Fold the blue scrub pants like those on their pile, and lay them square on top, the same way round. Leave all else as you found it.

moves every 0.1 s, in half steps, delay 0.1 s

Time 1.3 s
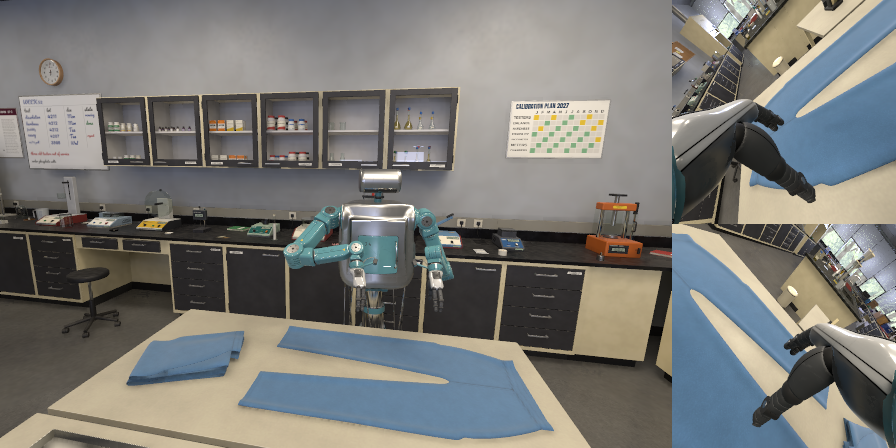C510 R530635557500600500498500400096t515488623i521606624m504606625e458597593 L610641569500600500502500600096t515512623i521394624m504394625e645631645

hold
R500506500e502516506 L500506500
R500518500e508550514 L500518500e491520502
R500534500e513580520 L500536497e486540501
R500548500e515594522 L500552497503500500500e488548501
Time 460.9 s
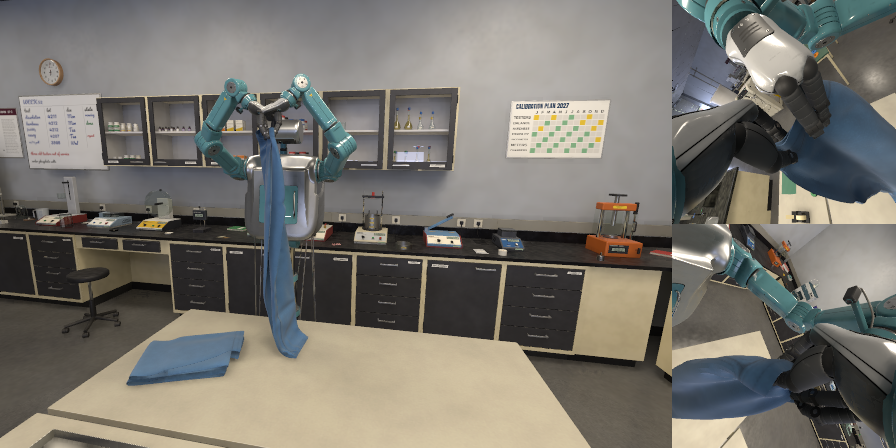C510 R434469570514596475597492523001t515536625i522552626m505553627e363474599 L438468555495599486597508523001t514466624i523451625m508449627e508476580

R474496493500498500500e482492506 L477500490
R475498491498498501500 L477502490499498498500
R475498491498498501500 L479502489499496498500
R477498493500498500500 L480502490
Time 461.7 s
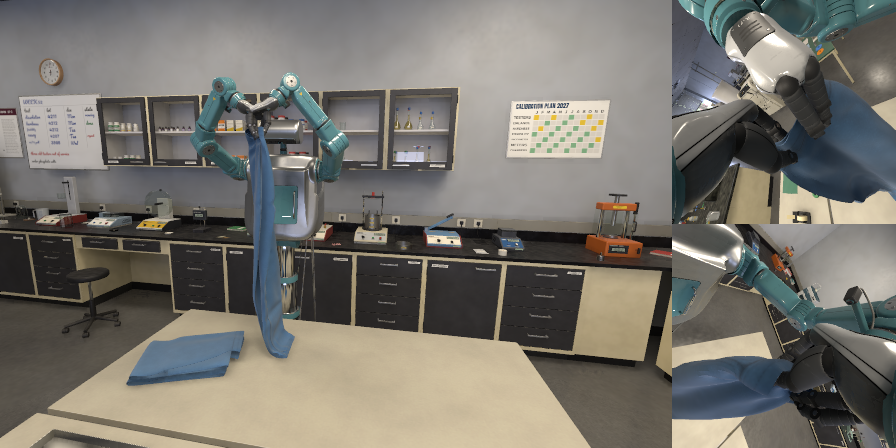C510 R425468566515596475596492527001t515536625i522552626m505553627e359474600 L429468552496599486596508526001t514466624i523451625m508449627e500474580

hold
hold
hold
hold
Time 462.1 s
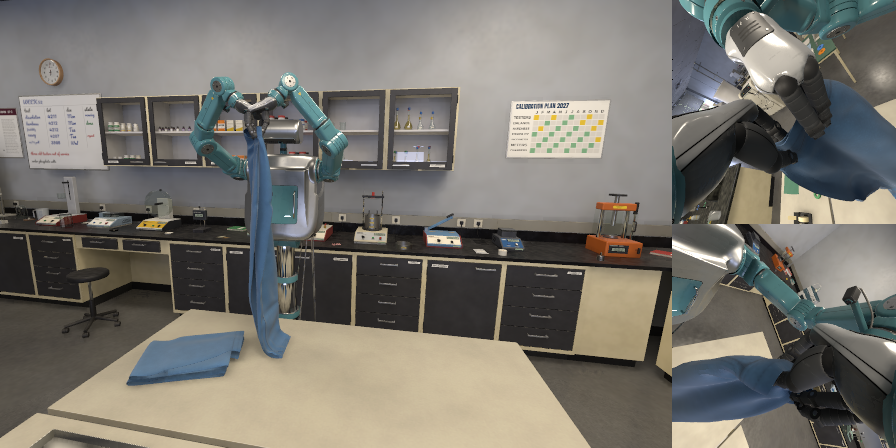C510 R425468566515596475596492527001t515536625i522552626m505553627e358473601 L429468551496599485596508527001t514466624i523451625m508449627e500474579

hold
hold
hold
hold
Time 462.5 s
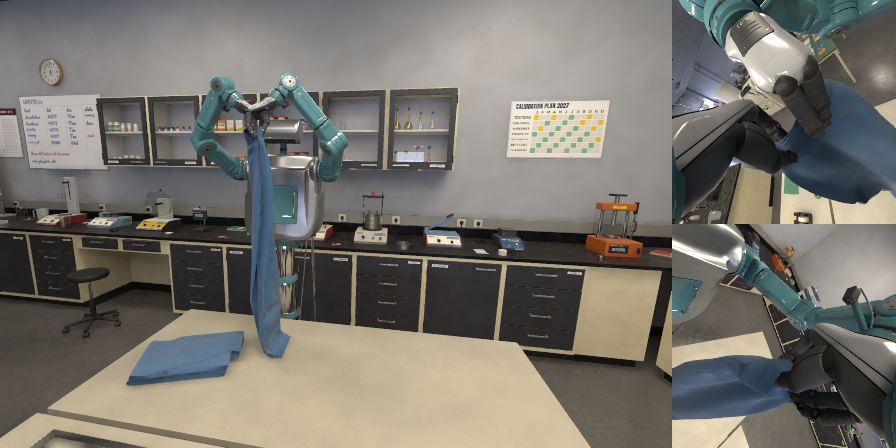C510 R425468566515596475596492527001t515536625i522552626m505553627e358473601 L429468551496599485596508527001t514466624i523451625m508449627e500474579

hold
hold
hold
hold
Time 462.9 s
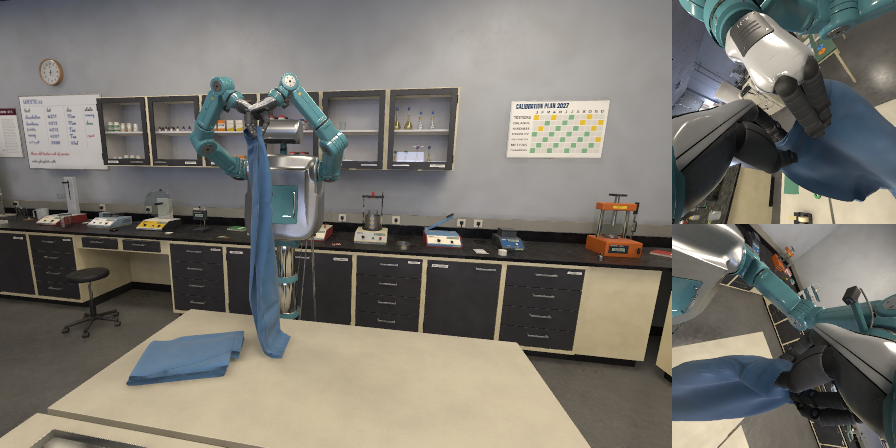C510 R425468566515596475596492527001t515536625i522552626m505553627e358473601 L429468551496599485596508527001t514466624i523451625m508449627e500474579

hold
hold
hold
hold
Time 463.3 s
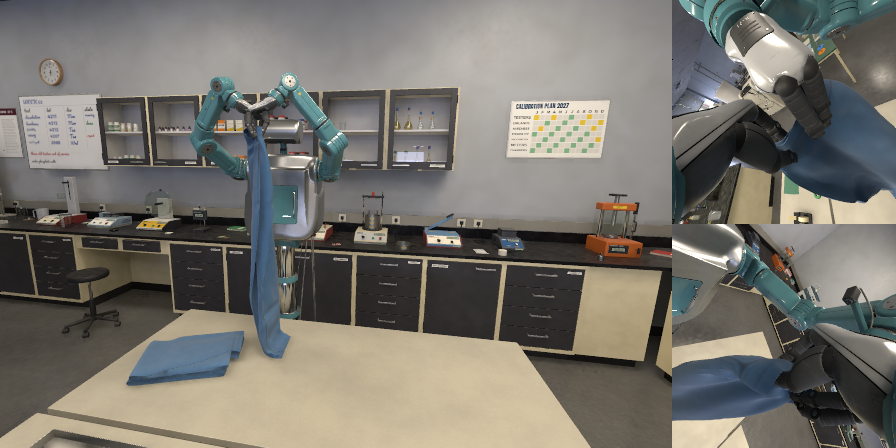C510 R425468566515596475596492527001t515536625i522552626m505553627e358473601 L429468551496599485596508527001t514466624i523451625m508449627e500474579

hold
hold
hold
hold
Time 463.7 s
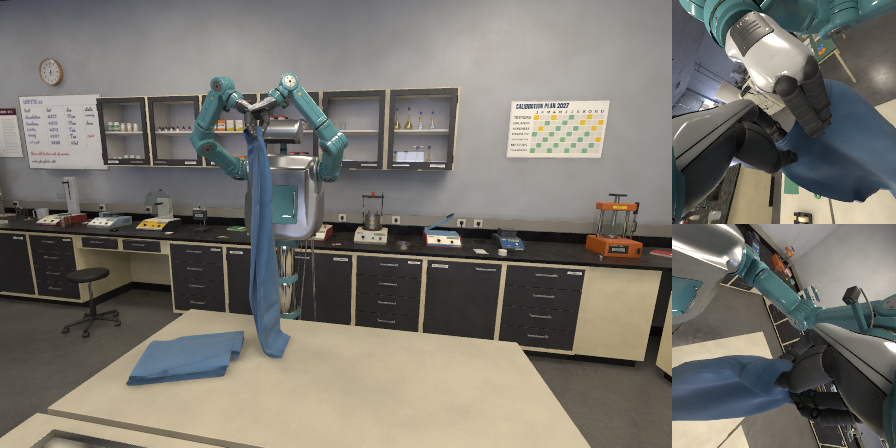C510 R425468566515596475596492527001t515536625i522552626m505553627e358473601 L429468551496599485596508527001t514466624i523451625m508449627e500474579

hold
hold
R499498498500498500500 L502502496500498500500
R499498496498496501500 L503502495499496498500
R499498493497496500500 L504500492499496498500
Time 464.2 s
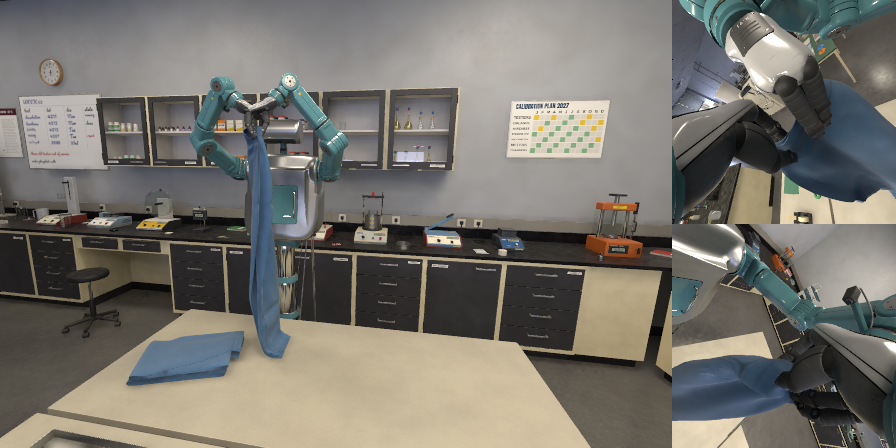C510 R425468566515596475596492528001t515536625i522552626m505553627e359473601 L429468551496599485596508528001t514466624i523451625m508449627e500474580

R498498491497496500500 L504500489499496498500
R497498490497494500500 L504500489499494498500
R499498488497494500500 L504500489498494497500
R499498488497494500500 L503500488498492497500
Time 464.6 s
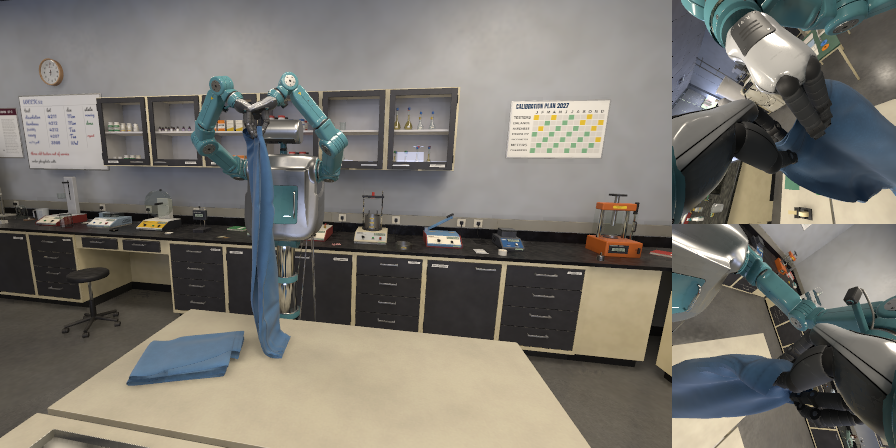C510 R425468563517595474594492532001t515536625i522552626m505553627e360473600 L429468549497599485595507531001t514466624i523451625m508449627e500473580

R499498488497494500500 L503500488499492498500
R497496487497494500500 L504500486499492498500
R497496487497492500500 L504500486497492500500
R497498487496492501500 L503500488496492498500
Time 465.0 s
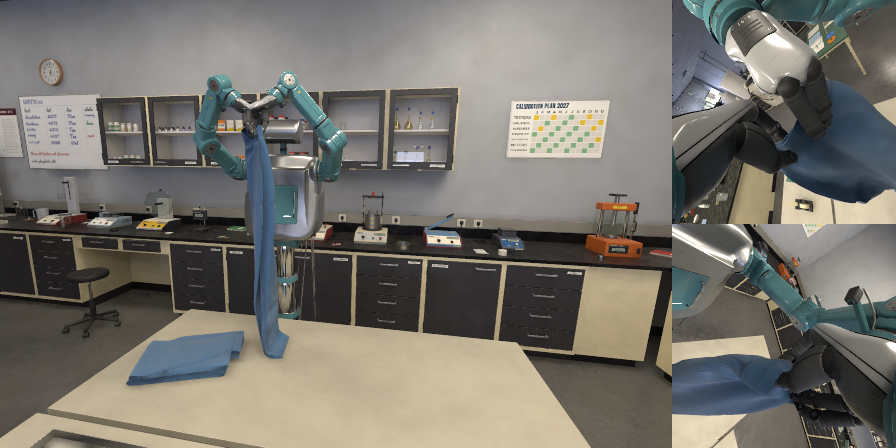C510 R425468561518595474593492537001t515536625i522552626m505553627e363472600 L430468547499599484593507537001t514466624i523451625m508449627e499472580

R497498487496492501500 L504500486498492497500
R497498487496494501500 L504500486498494497500
R497496487497494500500 L504500489499494498500
R499496488497494500500 L504500489499492498500
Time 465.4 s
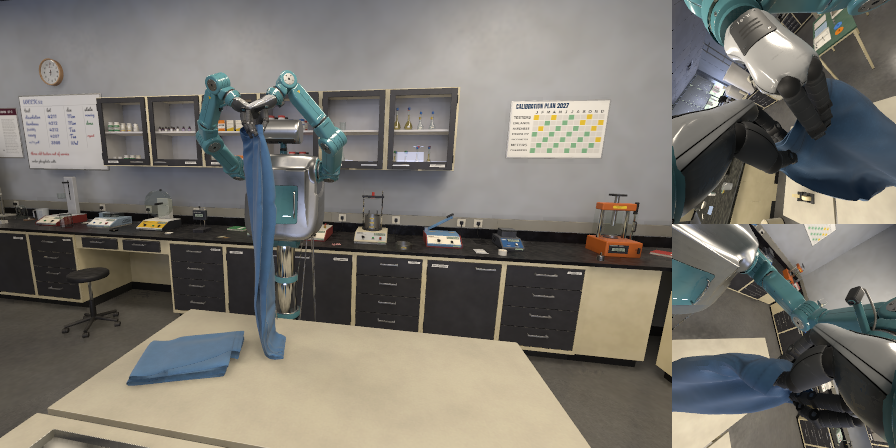C510 R424468558520594473590493542001t515536625i522552626m505553627e367470600 L431467544501598482591506541001t513466624i523451625m508449627e499471581

R499498488497494500500 L504500489499492498500
R497498490497494500500 L504500489496494498500
R498496491497494500500 L503500490497494500500
R497496492 L503500490499496498500
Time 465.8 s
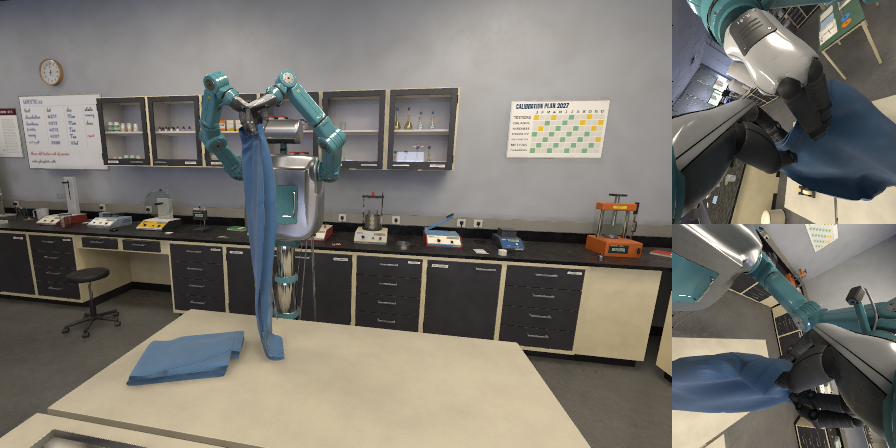C510 R424468555522594473589493546001t515536625i522552626m505553627e369469601 L431467542503598481589506545001t513467624i523451625m508449627e498471581

R498498494498498501500 L504500492499496498500
R498498497498498501500
hold
R498498501 L502502499
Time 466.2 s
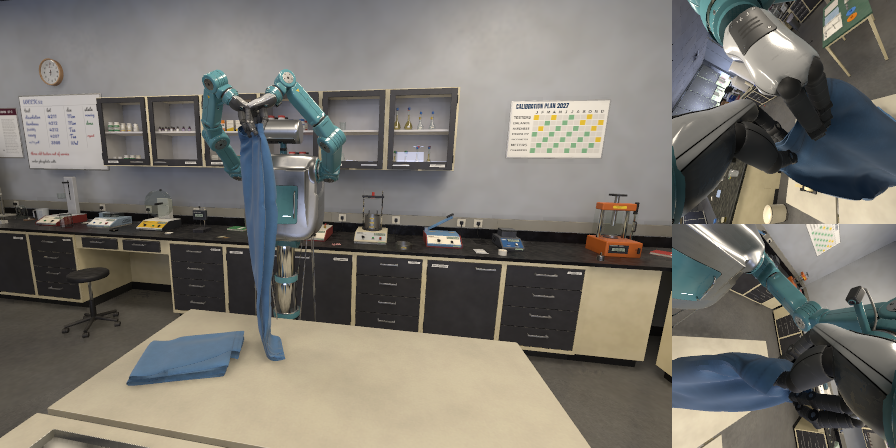C510 R424468554522593472587494549001t515536625i522552626m505553627e372467601 L431467541504598481587506548001t513467624i523451625m508449627e498470581

hold
hold
hold
hold
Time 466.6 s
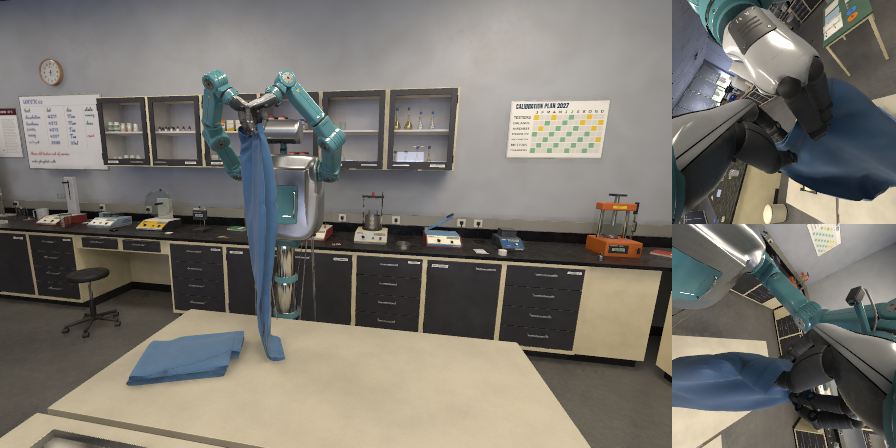C510 R424468554522593472587494549001t515536625i522552626m505553627e372467601 L431467541504598481587506548001t513467624i523451625m508449627e498470581

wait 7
R501496502 L504500499
R504494502500502500500 L506498501500502500500
R505492503500504500500 L508496501500504500500
R507492505498504501500 L510496503
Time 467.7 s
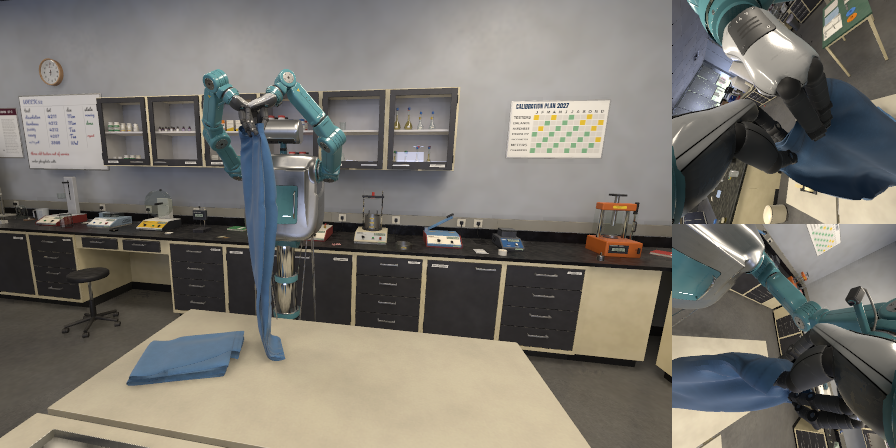C510 R425467554522593472588494548001t515536625i522552626m505553627e373467601 L432467541503598481588506547001t513467624i523451625m508449627e498470581

R507492505498504501500 L510494503499504498500
R508492504500504500500 L510494503499504498500
R509490505500506500500 L510494503500504500500
R509490505 L512494503500504500500
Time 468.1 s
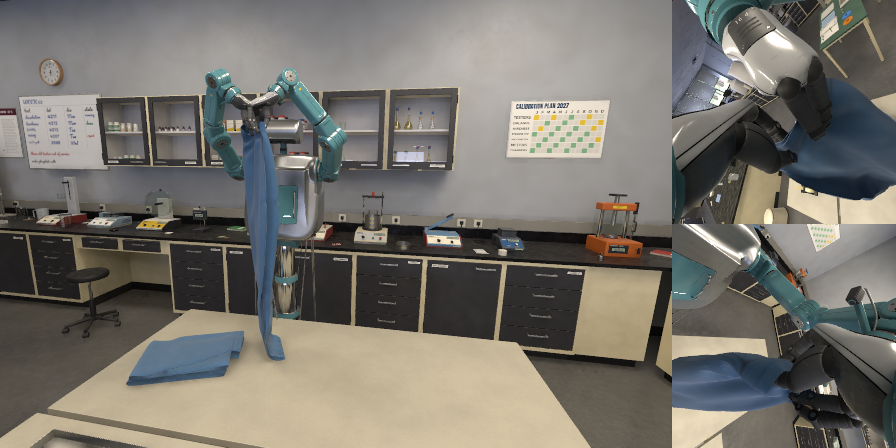C510 R427466555521593471589494545001t515536625i522552626m505553627e373466602 L433465541503598481589506545001t513467624i523451625m508449627e499470581

R509490505500504500500e496490508 L512494503500504500500
R511490507500506500500e496488508 L511494504499506498500
R509490505e499492508 L510492503499506498500
R509490505500504500500 L510492503500504500500
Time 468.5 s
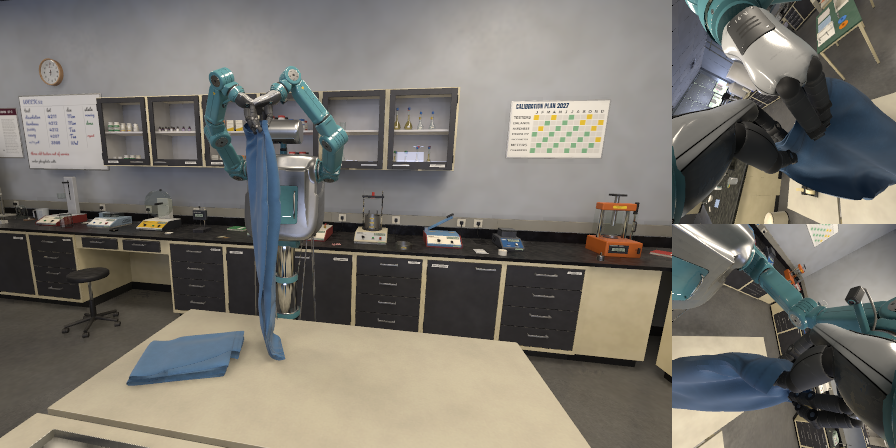C510 R429464556520593471590494543001t515536625i522552626m505553627e373465603 L435463542502598480591506542001t513467624i523451625m508449627e500469582

R511490504500506500500 L511494501500504500500
R511490504 L512496503500506500500
R509490505500504500500 L512494503
R508490507500506500500e493490508 L510494503500504497500
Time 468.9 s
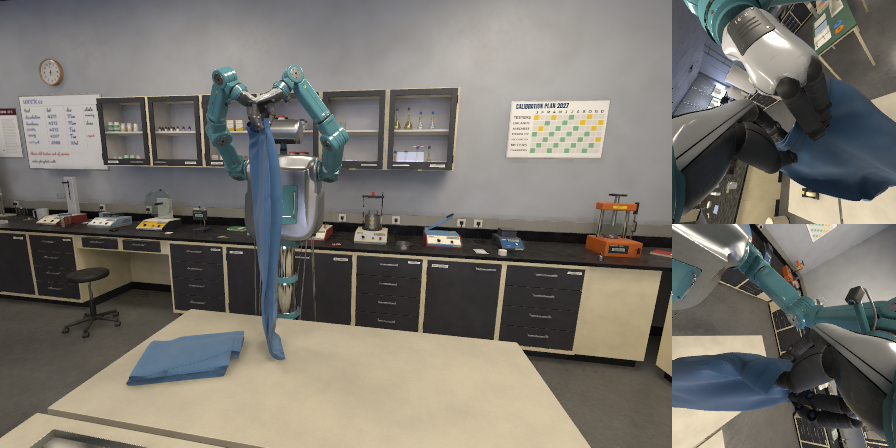C510 R432462556519594470591494540001t515536625i522552626m505553627e375463604 L437462543501598480592506539001t513467624i523451625m508449627e501469582

R508492507e492488509 L510494503500504497500
R505492503497504500500e495490507 L507496502500504500500
R505492503e498492507 L508496501
R505494503500504500500e499492506 L507498499500502500500
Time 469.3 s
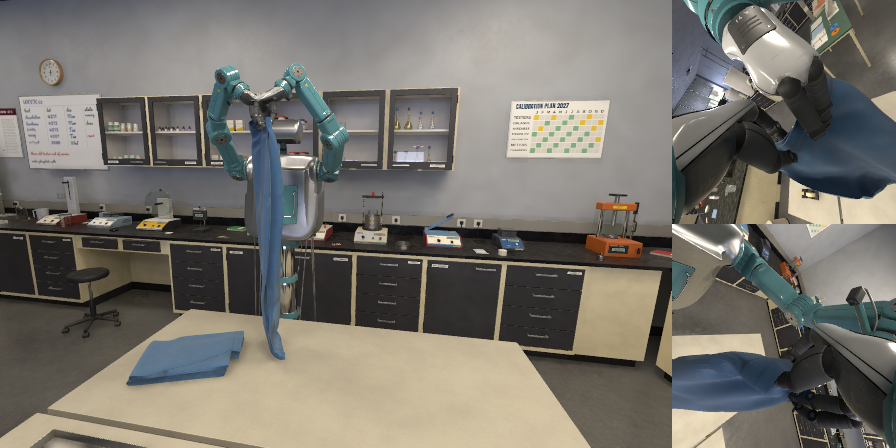C510 R433461557518593469592494538001t515536625i522552626m505553627e374461605 L439461543501598481593506537001t514467624i523451625m508449627e501468582

Re498494504 L506498501
L503500500499502498500
hold
hold
